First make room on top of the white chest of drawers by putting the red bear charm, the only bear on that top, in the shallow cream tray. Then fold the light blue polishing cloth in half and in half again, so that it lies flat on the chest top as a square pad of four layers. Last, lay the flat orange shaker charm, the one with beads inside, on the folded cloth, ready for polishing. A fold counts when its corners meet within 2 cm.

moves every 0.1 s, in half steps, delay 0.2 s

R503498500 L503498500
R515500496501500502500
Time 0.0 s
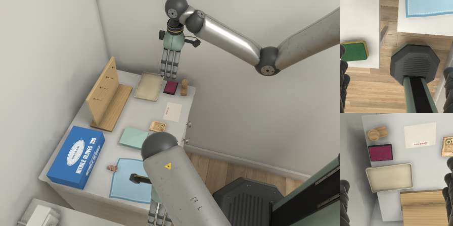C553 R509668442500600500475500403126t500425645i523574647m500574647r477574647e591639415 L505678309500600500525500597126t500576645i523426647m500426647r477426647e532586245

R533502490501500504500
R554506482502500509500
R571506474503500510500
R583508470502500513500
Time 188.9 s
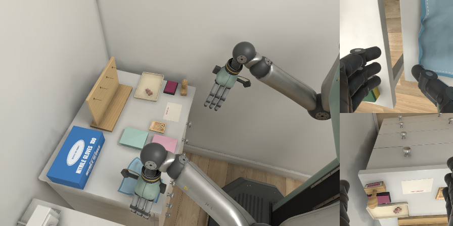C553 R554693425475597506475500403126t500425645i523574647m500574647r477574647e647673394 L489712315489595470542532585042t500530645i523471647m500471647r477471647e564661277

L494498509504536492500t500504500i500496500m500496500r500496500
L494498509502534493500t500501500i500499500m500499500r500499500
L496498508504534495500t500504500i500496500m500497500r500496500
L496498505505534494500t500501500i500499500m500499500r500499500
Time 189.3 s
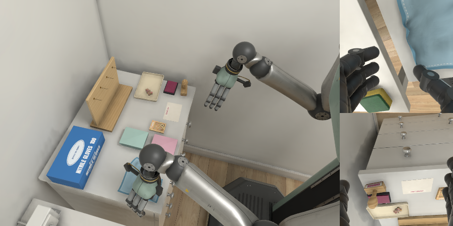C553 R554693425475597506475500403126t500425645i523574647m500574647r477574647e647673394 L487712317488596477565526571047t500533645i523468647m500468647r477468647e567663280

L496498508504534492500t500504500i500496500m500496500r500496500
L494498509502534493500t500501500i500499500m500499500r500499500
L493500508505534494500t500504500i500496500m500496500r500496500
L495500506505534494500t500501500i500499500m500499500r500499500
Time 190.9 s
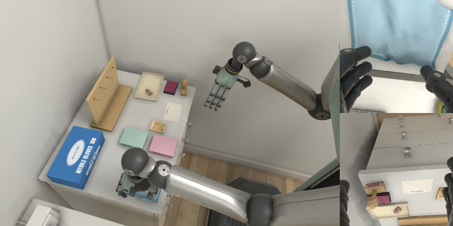C553 R554693425475597506475500403126t500425645i523574647m500574647r477574647e647673394 L481712325497600498598503479066t500542645i523459647m500459647r477459647e568663296

L500498503t500510500i500490500m500490500r500490500
L501498502t500512500i500489500m500489500r500489500
L502498499500500500500t500511500i500489500m500490500r500489500
Li500493500
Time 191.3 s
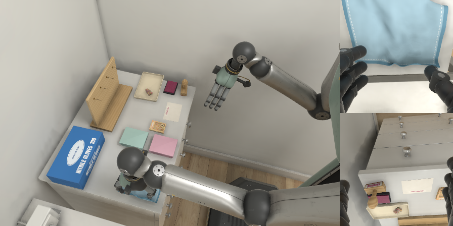C553 R554693425475597506475500403126t500425645i523574647m500574647r477574647e647673394 L480712326500600500593500464081t500550645i523451647m500451647r477451647e566661298

hold
hold
hold
L505514504500498500500r500501500
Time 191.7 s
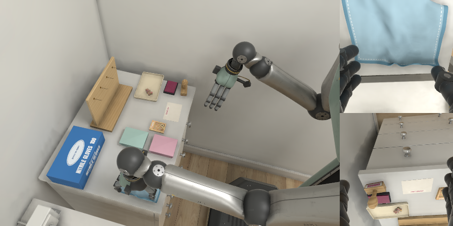C553 R554693425475597506475500403126t500425645i523574647m500574647r477574647e647673394 L480712326500600500593500464097t500558645i523443647m500443647r477442647e566661298

L508530507500494500500t500502500i500499500m500499500r500499500
L508530507500494500500t500504500i500497500m500497500r500497500
L505522504500496500500
L501520502
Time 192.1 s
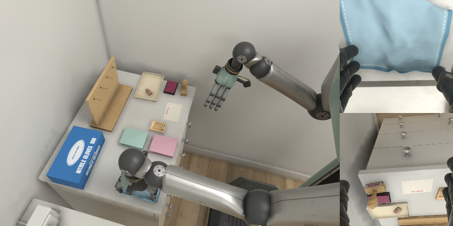C553 R554693425475597506475500403126t500425645i523574647m500574647r477574647e647673394 L481716327500600500594500467099t500559645i523442647m500442647r477442647e567662298

L500518500m500498500
L500508500t500502500i500497500m500497500r500498500
hold
hold
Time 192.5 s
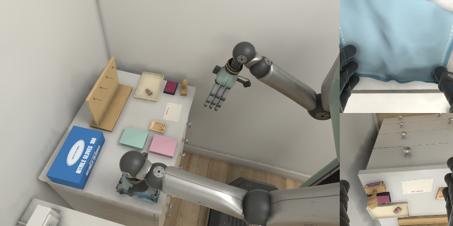C553 R554693425475597506475500403126t500425645i523574647m500574647r477574647e647673394 L481721328500600500595500468105t500562645i523440647m500440647r477440647e567662298

Lt500502500r500498500
L500500500t500502500i500498500m500498500r500497500
L498500501
L498500501t500503499i500496499m500496499r500495499
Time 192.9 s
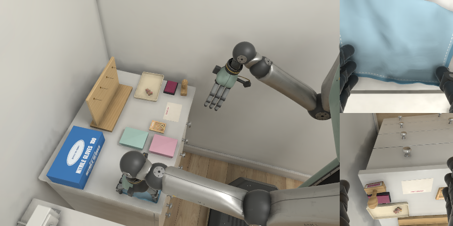C553 R554693425475597506475500403126t500425645i523574647m500574647r477574647e647673394 L481721328500600500595500468109t500564645i523437647m500438647r477437647e567662298

L498500501r500497499
L497500500t500505499i500494499m500494499r500494499
L497498500t500505500i500496500
L497498500t500505500i500498500m500497500
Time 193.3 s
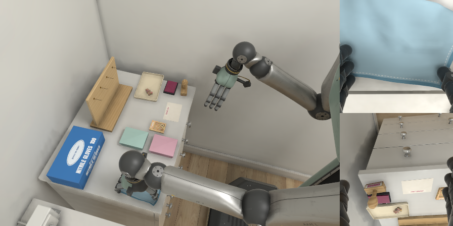C553 R554693425475597506475500403126t500425645i523574647m500574647r477574647e647673394 L480721328500600500595500468114t500566645i523434646m500434646r477433646e566661298

Lt500501500m500500501r500499500
Lr500502500
hold
Lm500501500r500502501
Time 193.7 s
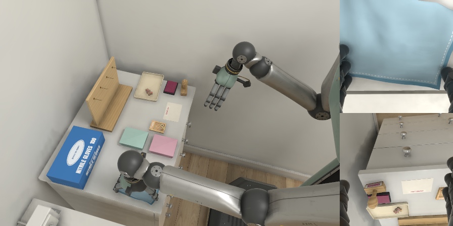C553 R554693425475597506475500403126t500425645i523574647m500574647r477574647e647673394 L480721328500600500595500468122t500571645i523431646m500431646r477429646e565661299

Lm500502500
hold
L502490499
L503476500
L501472502500494500500t500496501i500504501m500503500r500503500
L500480500500482500500i500505501r500504500
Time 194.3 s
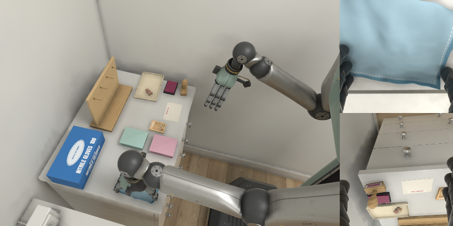C553 R554693425475597506475500403126t500425645i523574647m500574647r477574647e647673394 L480720328500600500595500468120t500570644i523431646m500433647r477431647e565661299

L502490499500472500500t500495500i500506500m500504499r500507499
L500494500500466500500t500496500m500504500r500504500
L500496500500464500500t500494500i500506500m500506500r500505500
L502496499500464500500t500492500m500505500r500505500
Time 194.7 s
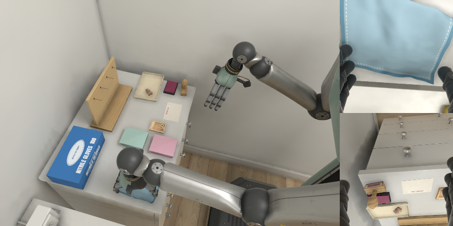C553 R554693425475597506475500403126t500425645i523574647m500574647r477574647e647673394 L479716328500600500598500480113t500567645i523436647m500436647r477436647e565661299

L502496499500464500500t500491500i500507500m500508500r500508500
L502496499498464501500t500492500i500509500m500509500r500510500
L500496500498464501500t500493500i500511500m500511500r500511500
L500496500500464500500t500493500i500511500m500511500r500512500
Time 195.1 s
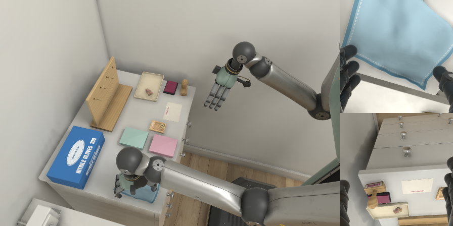C553 R554693425475597506475500403126t500425645i523574647m500574647r477574647e647673394 L479716328501600500600499508099t500559645i523442647m500442647r477443647e565660299

L502496499500466500500t500493500i500512500m500512500r500512500
L503496500500466500500t500493500i500512500m500511500r500511500
L503496500500464500500t500493500i500512500m500512500r500511500
L503496500500464500500t500492500i500510500m500510500r500505500
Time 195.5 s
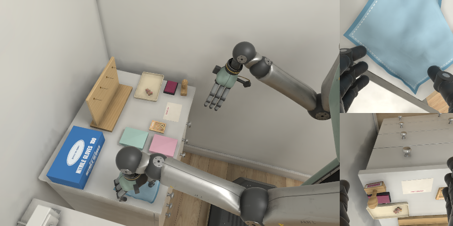C553 R554693425475597506475500403126t500425645i523574647m500574647r477574647e647673394 L479715328500600500594500534079t500552645i523455647m500455647r477456647e564660299

L503498500500464500500t500491500i500511500m500510500r500506500
L502498499500464500500t500491500i500505500m500505500r500505500
L500496500500464500500t500490500i500506500m500506500r500508500
L502498499500464500500t500489500i500506500m500505500r500510500
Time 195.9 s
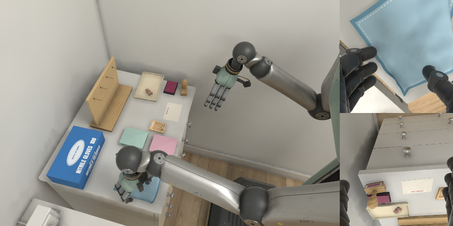C553 R554693425475597506475500403126t500425645i523574647m500574647r477574647e647673394 L479715329500600500581500559059t500544645i523467647m500468647r477465647e564660299

L502500499498464501500t500488500i500509500m500508500r500511500
L502502499498464501500t500488500i500510500m500510500r500512500
L502506499500464500500t500487500i500511500m500511500r500512500
L502512499500466500500t500487500i500506500m500511500r500506500
